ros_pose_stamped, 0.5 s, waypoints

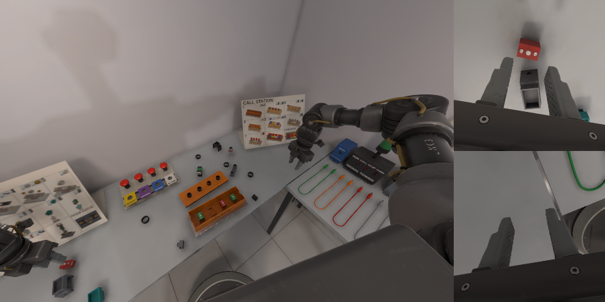R 511 -498 849, 0 -1 -100, -100 -9 0, 38. L 390 497 832, 1 0 -100, -5 -100 0, 38. Base. Camera 127 -24 1454, 67 -20 -71, -29 -96 0
right_pose: {position: {x: 0.5110, y: -0.4980, z: 0.8494}, orientation: {x: 0.737, y: -0.676, z: 0.003, w: 0.001}}
right_gripper: {position: 0.0380}
left_pose: {position: {x: 0.3901, y: 0.4973, z: 0.8321}, orientation: {x: -1.000, y: 0.025, z: -0.003, w: 0.002}}
left_gripper: {position: 0.0380}
base: {forward: 0.0000, left: 0.0000, turn_left: 0.000}

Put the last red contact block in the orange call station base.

right_pose: {position: {x: 0.5113, y: -0.4981, z: 0.8491}, orientation: {x: 0.737, y: -0.676, z: 0.003, w: 0.001}}
left_pose: {position: {x: 0.3941, y: 0.4989, z: 0.7746}, orientation: {x: -1.000, y: 0.026, z: 0.000, w: 0.002}}
left_gripper: {position: 0.0450}
